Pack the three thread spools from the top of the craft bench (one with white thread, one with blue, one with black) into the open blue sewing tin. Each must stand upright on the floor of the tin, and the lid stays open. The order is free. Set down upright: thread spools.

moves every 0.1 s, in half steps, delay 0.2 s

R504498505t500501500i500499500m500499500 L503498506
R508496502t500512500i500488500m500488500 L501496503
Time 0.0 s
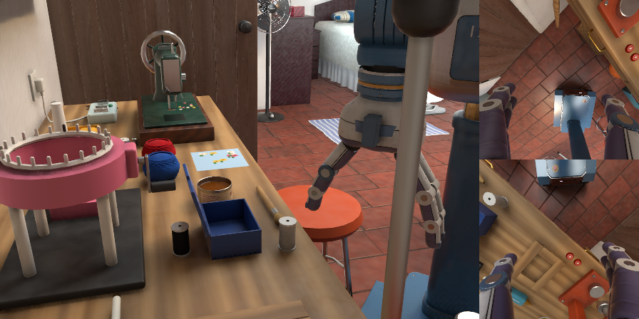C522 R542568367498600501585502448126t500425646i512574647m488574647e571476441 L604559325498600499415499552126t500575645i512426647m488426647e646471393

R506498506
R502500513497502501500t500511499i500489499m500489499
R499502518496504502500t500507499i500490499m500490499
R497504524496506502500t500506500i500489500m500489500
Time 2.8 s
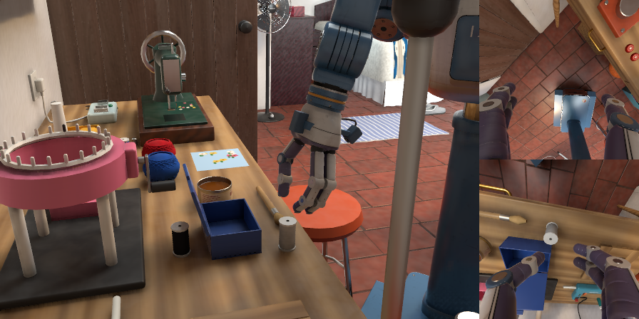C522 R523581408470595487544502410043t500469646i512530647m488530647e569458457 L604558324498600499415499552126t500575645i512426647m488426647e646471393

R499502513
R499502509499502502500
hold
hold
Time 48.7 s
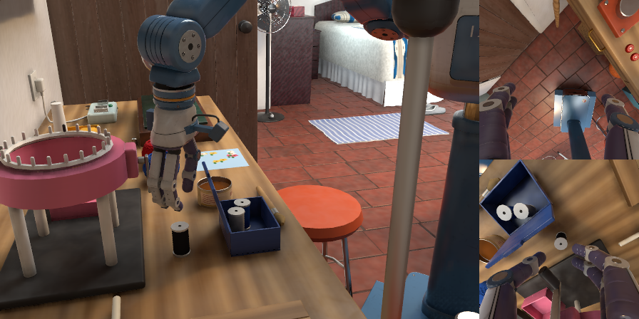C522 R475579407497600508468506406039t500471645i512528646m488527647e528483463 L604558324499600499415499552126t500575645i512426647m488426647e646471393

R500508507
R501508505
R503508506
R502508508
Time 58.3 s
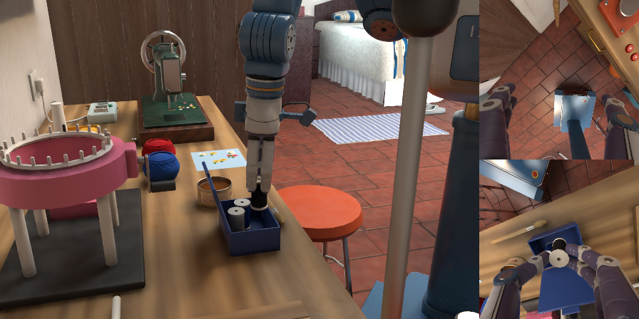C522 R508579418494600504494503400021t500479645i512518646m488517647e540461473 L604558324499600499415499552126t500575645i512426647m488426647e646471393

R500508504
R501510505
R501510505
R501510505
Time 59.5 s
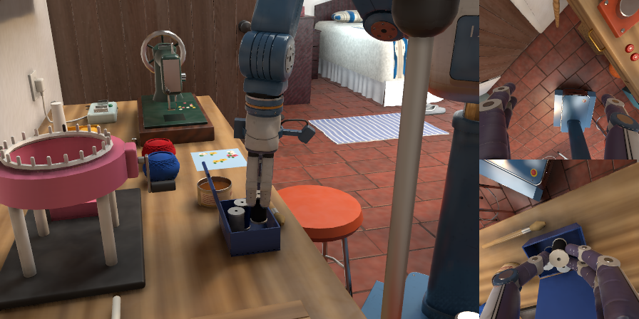C522 R508586419495600504494503400021t500479645i512518646m488517647e538465469 L604558324499600499415499552126t500575645i512426647m488426647e646471393

R499510506m500493497
R499510506
R500510504
R500510504
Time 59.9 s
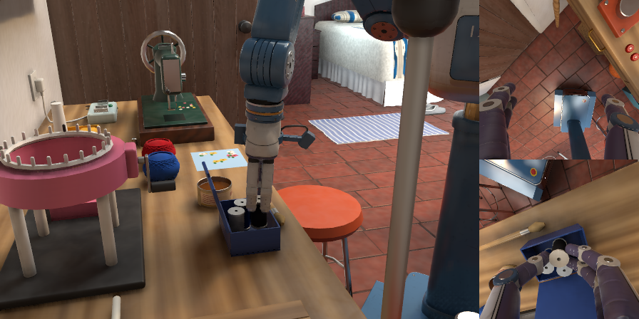C522 R508589419495600504494503400021t500479645i512518646m488517647e538467468 L604558324498600499415499552126t500575645i512426647m488426647e646471393

R499510506
R500510507
R500510507
R500508504
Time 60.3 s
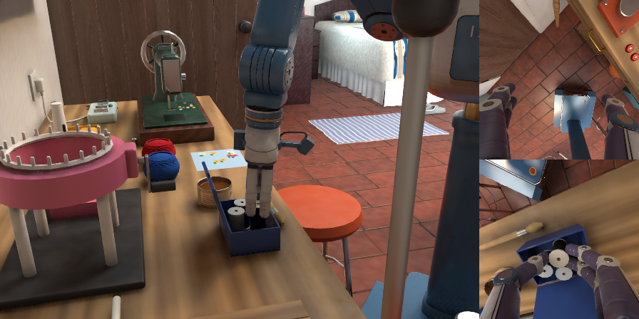C522 R507592419494600504494503400021t500479645i512517646m488516646e537468467 L604558324499600499415499552126t500575645i512426647m488426647e646471393

hold
R501500505
hold
R500500507
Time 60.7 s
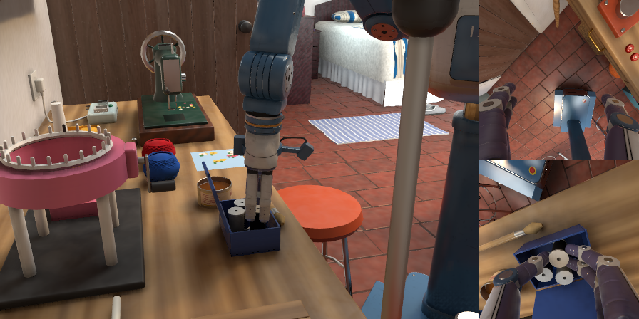C522 R507594419495600504494503400021t500479645i512517646m488516646e536469466 L604558324499600499415499552126t500575645i512426647m488426647e646471393

hold
R501500505
R501500505
hold
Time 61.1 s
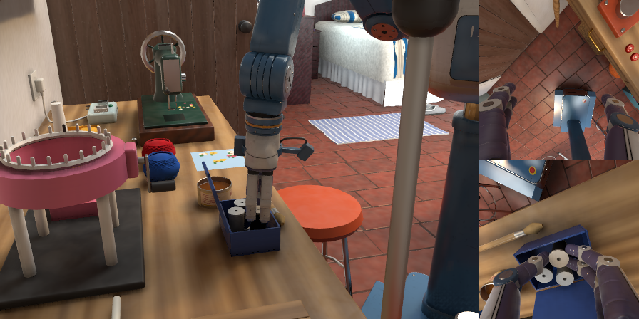C522 R507594419494600504494503400021t500479645i512517646m488516646e536470466 L604558324499600499415499552126t500575645i512426647m488426647e646471393

R501502505
hold
R501498505
Rt500507498i500496499m500493498
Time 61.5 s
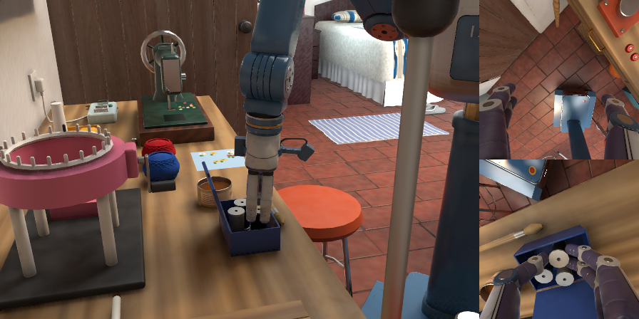C522 R508594419494600504494503400021t500479645i512517646m488516646e536470466 L604558324498600499415499552126t500575645i512426647m488426647e646471393

hold
hold
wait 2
R499498506t500506498i500497499m500494498
Rt500502500i500499500m500498500
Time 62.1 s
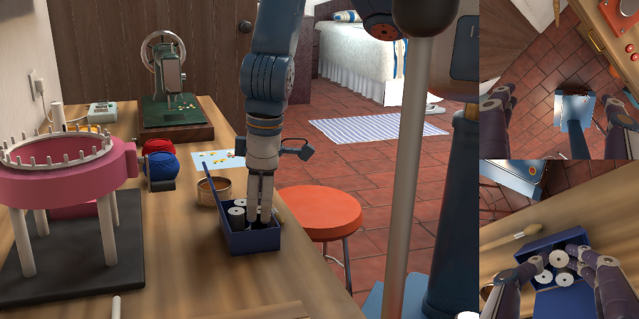C522 R508594419495600504494503400021t500479645i512517646m488516646e537470466 L604558324499600499415499552126t500575645i512426647m488426647e646471393

Rt500499500i500501500m500501500
Rt500497500i500503500m500503500
Rt500495500i500505500m500505500
Rt500493500i500509500m500509500
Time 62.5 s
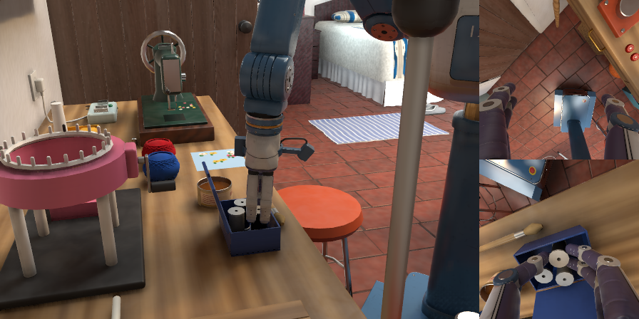C522 R508594419495600504494503400022t500478646i512518647m488517647e536470466 L604558324499600499415499552126t500575645i512426647m488426647e646471393

Rt500496500i500507500
Rm500505500
hold
Rt500501500
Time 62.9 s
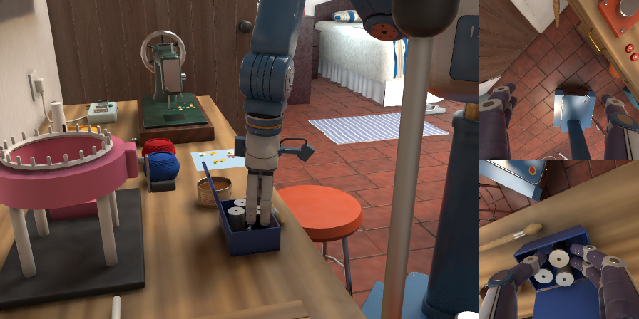C522 R508594419495600504494503400037t500472646i512526647m488526647e536470466 L604558324499600499415499552126t500575645i512426647m488426647e646471393

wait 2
R500496504
R500492504
R501486505
R500482507
R501476505
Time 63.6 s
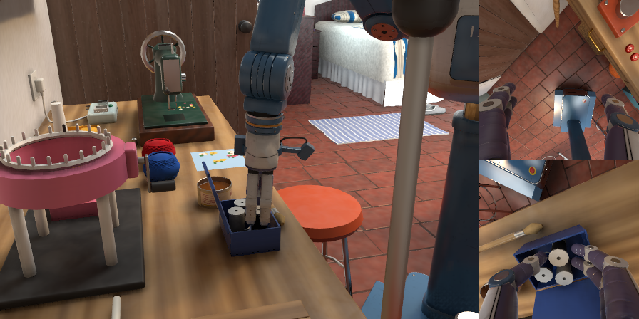C522 R508593419495600504494503400037t500473646i512527647m488526647e537469466 L604558324499600499415499552126t500575645i512426647m488426647e646471393

R501470505
R501466505
R499466506
R499476506
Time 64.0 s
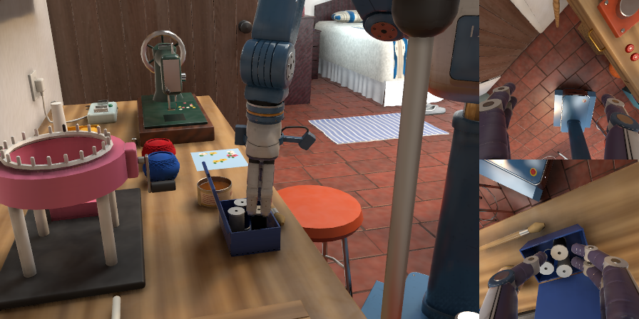C522 R508588419494600504494503400037t500473646i512527647m488526647e538466468 L604558324499600499415499552126t500575645i512426647m488426647e646471393

hold
R500498504
hold
hold
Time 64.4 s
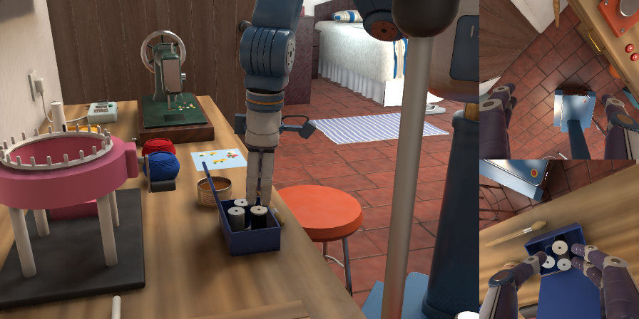C522 R508585419494600504494503400037t500473646i512527647m488526647e539464471 L604558324499600499415499552126t500575645i512426647m488426647e646471393

hold
R501496505t500488500i500511500m500512500
R501494505t500476500i500523500m500524500
R502490504t500466500i500533500m500534500
R503488502t500462500i500539500m500538500
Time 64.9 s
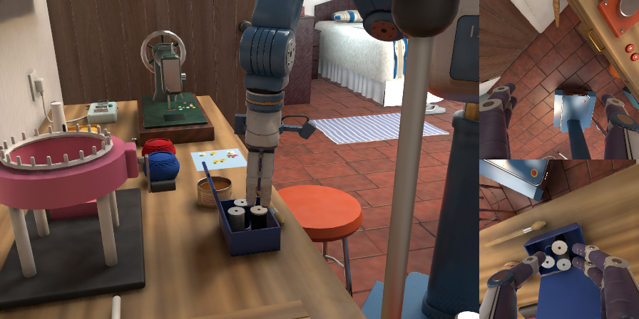C522 R508585419494600504494503400040t500471646i512528647m488528647e539464470 L604558324499600499415499552126t500575645i512426647m488426647e646471393

R506482501t500474499i500528499
R508480502t500486499
R510476503t500495499
R511476502
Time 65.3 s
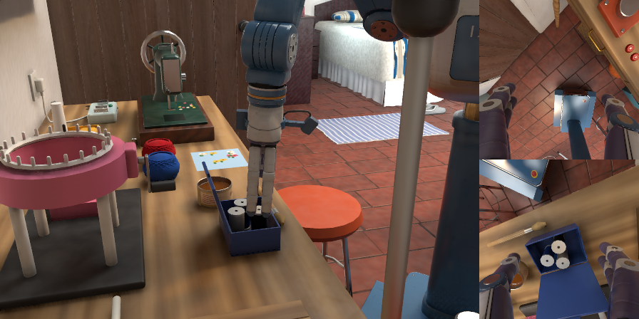C522 R509582418494600504494503400126t500428646i512572647m488572647e540463471 L604558324499600499415499552126t500575645i512426647m488426647e646471393

R510474499i500501500
R510474499
R510474499
R512472500
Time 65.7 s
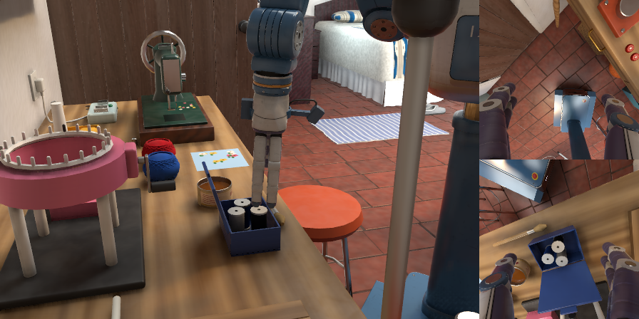C522 R510578417494600504494503400126t500425646i512574646m488574647e543460471 L604558324499600499415499552126t500575645i512426647m488426647e646471393

R511474502
R511474502
R512474500
R511474497
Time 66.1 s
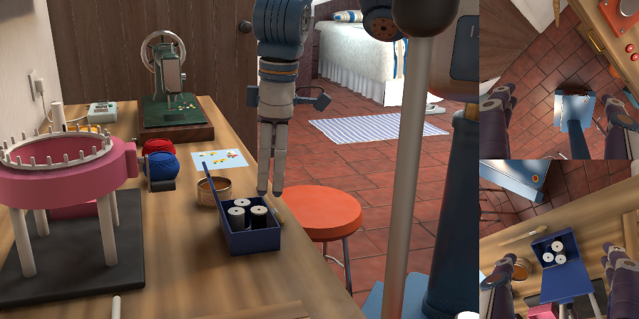C522 R513572416494600504494503400126t500425646i512574647m488574647e547457472 L604558324499600499415499552126t500575645i512426647m488426647e646471393

R511472497
R510474499
R510474499
R509474501
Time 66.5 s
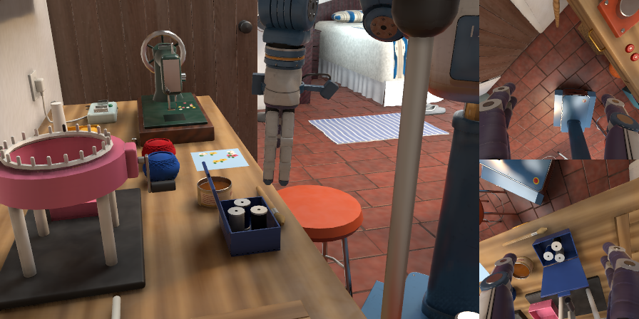C522 R515567415494600504494504400126t500425646i512574647m488574647e551454473 L604558324499600499415499552126t500575645i512426647m488426647e646471393

R511472502
R512472500
R510474499
R510476499
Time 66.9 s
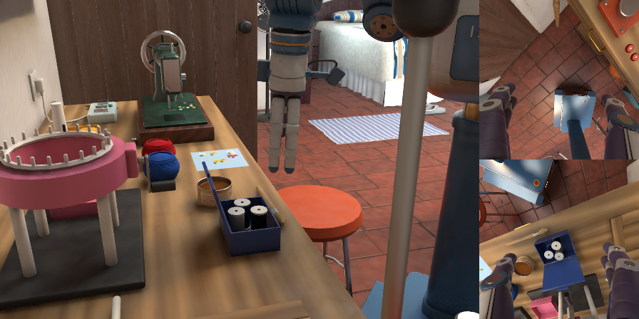C522 R517562415494600504494503400126t500425646i512574647m488574647e555452474 L604558324499600499415499552126t500575645i512426647m488426647e646471393

R507480500
R506484501
R505490503
R505494503
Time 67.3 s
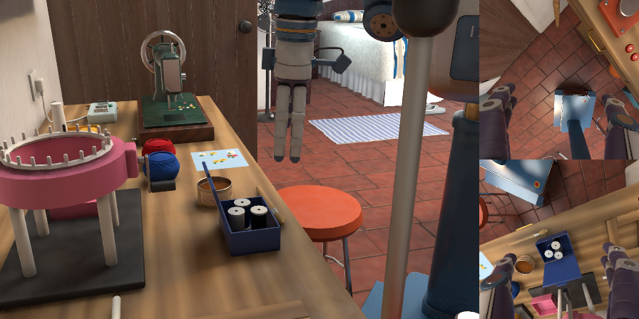C522 R519558414494600504494503400126t500425646i512574647m488574647e558450475 L604558324499600499415499552126t500575645i512426647m488426647e646471393

hold
hold
hold
hold
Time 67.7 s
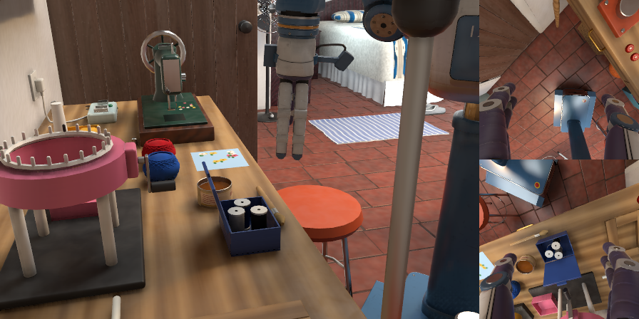C522 R519557414494600504494504400126t500425646i512574647m488574647e559449475 L604558324499600499415499552126t500575645i512426647m488426647e646471393

hold
hold
hold
hold
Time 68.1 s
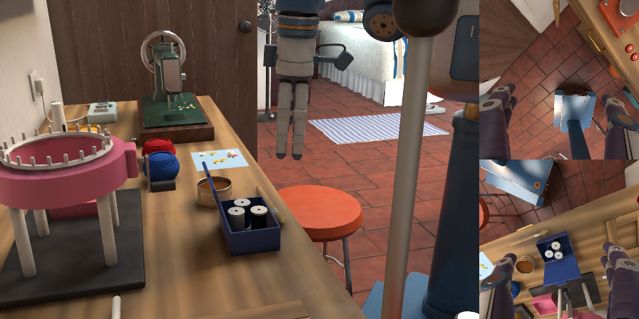C522 R519557414494600504494504400126t500425646i512574647m488574647e559449475 L604558324499600499415499552126t500575645i512426647m488426647e646471393

hold
hold
hold
hold
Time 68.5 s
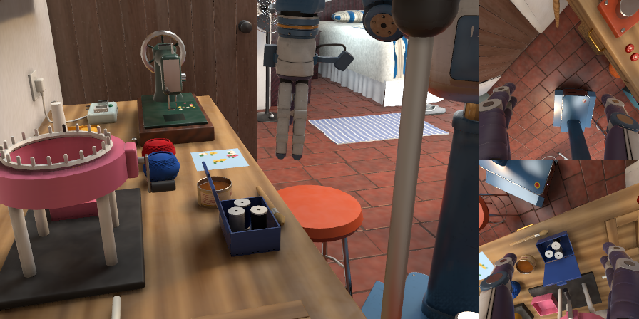C522 R519557414494600504494504400126t500425646i512574647m488574647e559449475 L604558324499600499415499552126t500575645i512426647m488426647e646471393

done
